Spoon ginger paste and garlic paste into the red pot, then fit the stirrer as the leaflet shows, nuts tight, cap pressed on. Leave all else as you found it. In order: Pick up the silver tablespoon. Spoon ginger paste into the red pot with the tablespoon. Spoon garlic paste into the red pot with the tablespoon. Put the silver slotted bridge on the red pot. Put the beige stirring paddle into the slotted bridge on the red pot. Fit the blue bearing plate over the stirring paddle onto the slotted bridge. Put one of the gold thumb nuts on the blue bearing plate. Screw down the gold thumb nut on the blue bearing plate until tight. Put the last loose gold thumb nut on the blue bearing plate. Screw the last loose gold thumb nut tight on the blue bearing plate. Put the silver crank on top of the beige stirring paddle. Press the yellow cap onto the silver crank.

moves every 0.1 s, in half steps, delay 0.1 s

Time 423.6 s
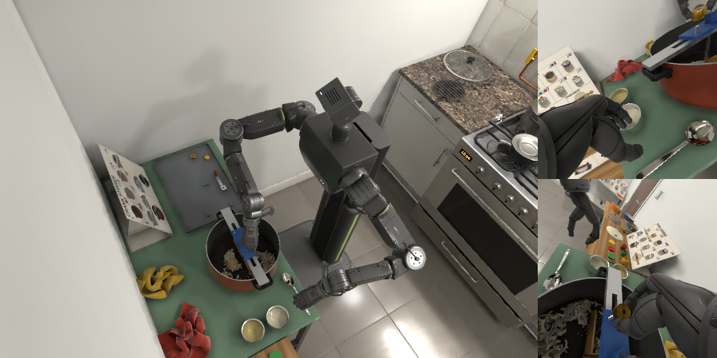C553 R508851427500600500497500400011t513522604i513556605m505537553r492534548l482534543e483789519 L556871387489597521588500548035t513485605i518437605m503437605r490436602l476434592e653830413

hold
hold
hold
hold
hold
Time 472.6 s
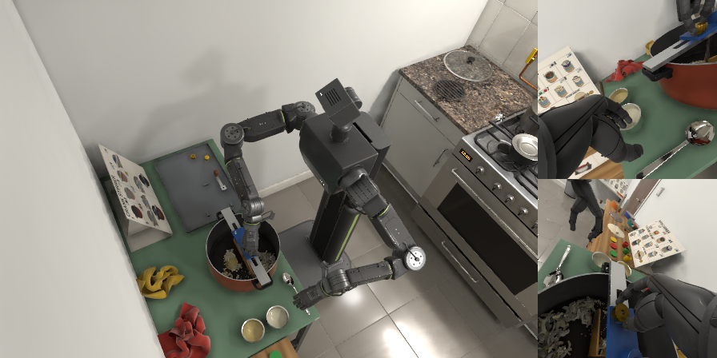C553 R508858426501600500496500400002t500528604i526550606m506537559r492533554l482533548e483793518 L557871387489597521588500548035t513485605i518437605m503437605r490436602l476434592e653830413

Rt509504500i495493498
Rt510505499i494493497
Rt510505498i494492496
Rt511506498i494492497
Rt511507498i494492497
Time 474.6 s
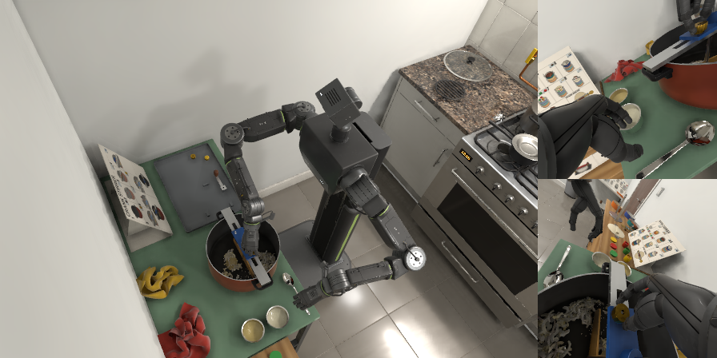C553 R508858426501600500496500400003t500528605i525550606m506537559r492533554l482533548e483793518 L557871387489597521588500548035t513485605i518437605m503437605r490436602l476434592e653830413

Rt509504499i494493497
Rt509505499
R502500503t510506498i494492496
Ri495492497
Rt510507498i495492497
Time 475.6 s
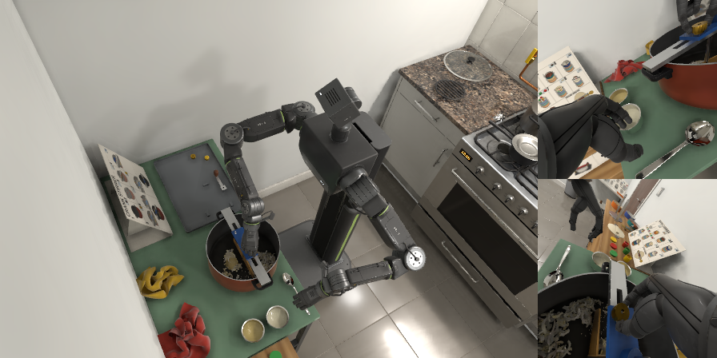C553 R508858427501600500496500400013t509521605i515555606m506537559r492533554l482533548e483793518 L556871387489597521588500548035t513485605i518437605m503437605r490436602l476434592e653830413

Rt495498500i506502500
Rt490503500i510497500
Rt488506500i511494500
Rt492508500i507493500
Rt499509499i501492499
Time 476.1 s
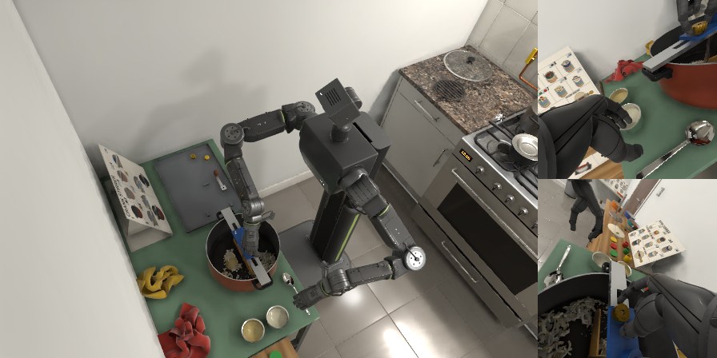C553 R508858426501600500496500400013t498520605i526555606m506537559r492533554l482533548e483793518 L556871387489597521588500548035t513485605i518437605m503437605r490436602l476434592e653830413

Rt507511499i496490498
Rt509511499i493489497
Rt509505500i494492498
hold
hold
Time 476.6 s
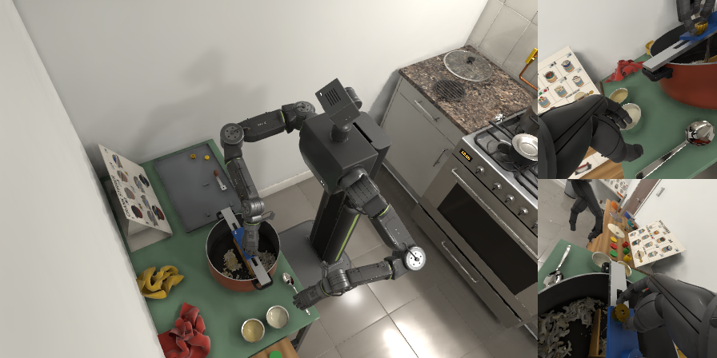C553 R508858426501600500496500400003t500528604i525550606m506537559r492533554l482533548e483793518 L556871387489597521588500548035t513485605i518437605m503437605r490436602l476434592e653830413

Rt508505500
Ri496492497
Rt508505499i495492497
hold
Rt508506499i496492497
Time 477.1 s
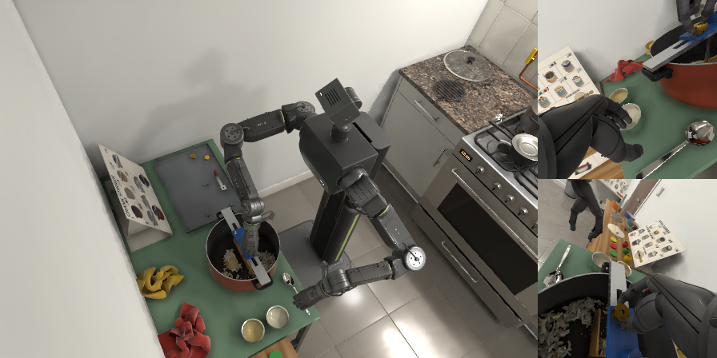C553 R508858426501600500496500400006t502526605i523552606m506537559r492533554l482533548e483793518 L556871387489597521588500548035t513485605i518437605m503437605r490436602l476434592e653830413

hold
Rt505507499
Rt501501500i500498499
Rt498496500i503503500
Rt498495500i502504500
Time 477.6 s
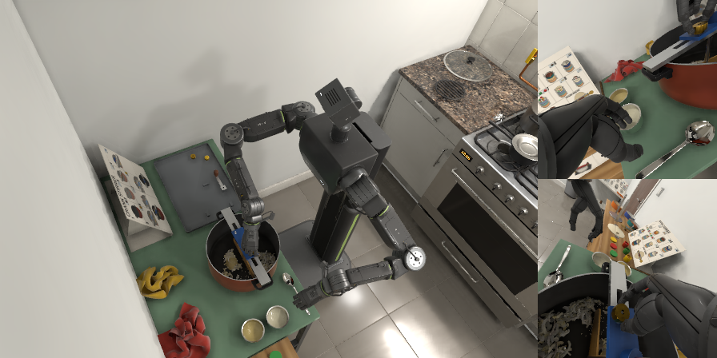C553 R508858426501600500496500400007t502525604i522553606m506537559r492533554l482533548e483793518 L556871387489597521588500548035t513485605i518437605m503437605r490436602l476434592e653830413

Rt502494500i499505500
Rt506494500i493505500
Rt510495500i490504500
Rt501500500i499500500
Rt500501500i500501500m500500501
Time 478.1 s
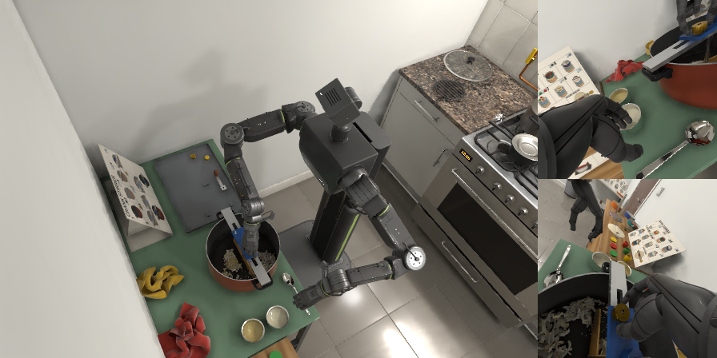C553 R508858426501600500496500400018t508517604i516559606m506537559r492533554l482533548e483793518 L556871387489597521588500548035t513485605i518437605m503437605r490436602l476434592e653830413

Rt504500500i497502499m499499503r500501501l500500501
Ri494502499
Rl500500501
Rt502500500r500500501
Rt501500500
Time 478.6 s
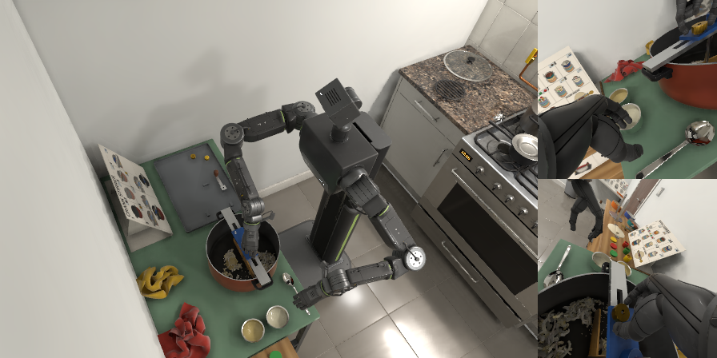C553 R508858426501600500496500400018t512517605i513561605m505536562r492534555l482533549e483793518 L556871387489597521588500548035t513485605i518437605m503437605r490436602l476434592e653830413

hold
hold
hold
hold
hold
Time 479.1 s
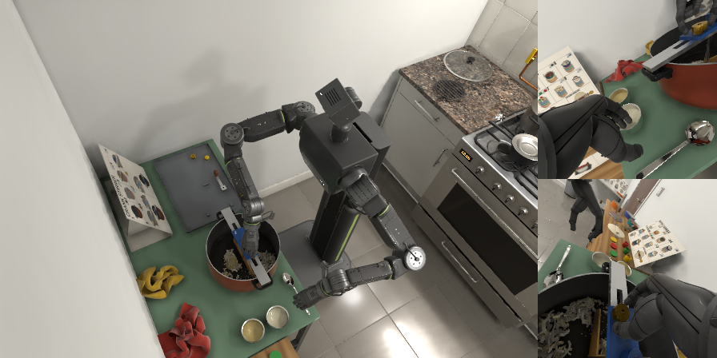C553 R508858426501600500496500400018t512518605i513561605m505536562r492534555l482533550e483793518 L556871387489597521588500548035t513485605i518437605m503437605r490436602l476434592e653830413

hold
hold
hold
R504498507
R507498508
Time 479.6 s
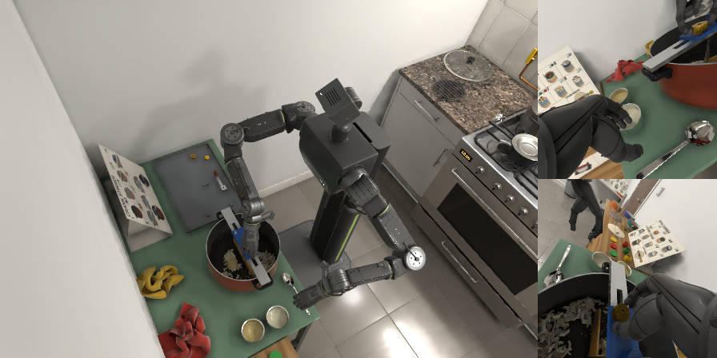C553 R508858426501600500496500400018t512518605i513561605m505536562r492534555l482533550e483793518 L556871387489597521588500548035t513485605i518437605m503437605r490436602l476434592e653830413

R507498508
hold
hold
hold
hold
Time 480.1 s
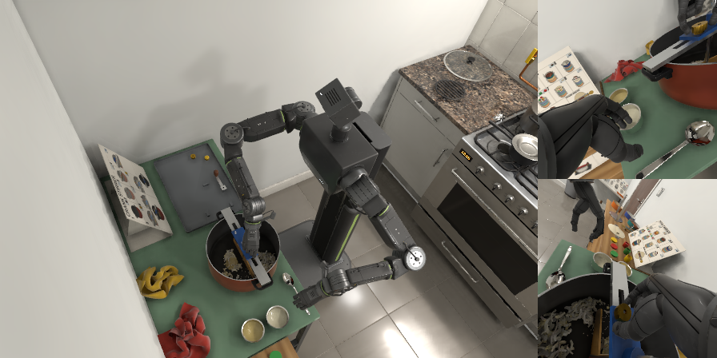C553 R509858427501600500496500400018t512518605i513561605m505536562r492534555l482533550e483793518 L556871387489597521588500548035t513485605i518437605m503437605r490436602l476434592e653830413

hold
hold
hold
hold
hold
